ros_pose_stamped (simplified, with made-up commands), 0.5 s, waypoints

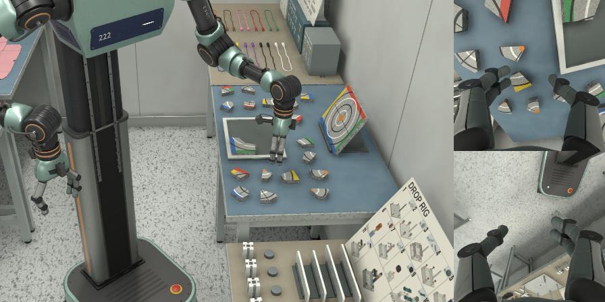R 235 -320 165, 0 2 -100, -19 98 2, 70, tips 0 -44 146, 12 43 147, -12 43 147. L 390 355 78, 1 -1 -100, -53 85 -1, 62, tips 0 40 145, 12 -39 147, -12 -39 147. Base. Camera 1284 -759 1111, -58 57 -59, 68 73 4
right_pose: {position: {x: 0.2348, y: -0.3199, z: 0.1648}, orientation: {x: -0.095, y: 0.995, z: 0.011, w: 0.002}}
right_gripper: {position: 0.0702}
right_thumb: {thumb_x: 0.0000, thumb_y: -0.0445, thumb_z: 0.1457}
right_index: {index_x: 0.0115, index_y: 0.0428, index_z: 0.1467}
right_middle: {middle_x: -0.0115, middle_y: 0.0428, middle_z: 0.1467}
left_pose: {position: {x: 0.3900, y: 0.3551, z: 0.0785}, orientation: {x: -0.276, y: 0.961, z: -0.005, w: 0.004}}
left_gripper: {position: 0.0622}
left_thumb: {thumb_x: 0.0000, thumb_y: 0.0404, thumb_z: 0.1455}
left_index: {index_x: 0.0115, index_y: -0.0389, index_z: 0.1468}
left_middle: {middle_x: -0.0115, middle_y: -0.0389, middle_z: 0.1469}
base: {forward: 0.0000, left: 0.0000, turn_left: 0.000}

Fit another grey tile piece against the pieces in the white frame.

right_pose: {position: {x: 0.2354, y: -0.3205, z: 0.1645}, orientation: {x: -0.095, y: 0.995, z: 0.011, w: 0.001}}
right_gripper: {position: 0.0705}
right_thumb: {thumb_x: 0.0000, thumb_y: -0.0443, thumb_z: 0.1457}
right_index: {index_x: 0.0115, index_y: 0.0432, index_z: 0.1467}
right_middle: {middle_x: -0.0115, middle_y: 0.0432, middle_z: 0.1467}
left_pose: {position: {x: 0.3906, y: 0.3547, z: 0.0783}, orientation: {x: -0.276, y: 0.961, z: -0.004, w: 0.004}}
left_gripper: {position: 0.0629}
left_thumb: {thumb_x: 0.0000, thumb_y: 0.0407, thumb_z: 0.1455}
left_index: {index_x: 0.0115, index_y: -0.0384, index_z: 0.1468}
left_middle: {middle_x: -0.0115, middle_y: -0.0391, middle_z: 0.1469}
base: {forward: -0.0083, left: 0.0101, turn_left: -0.071}
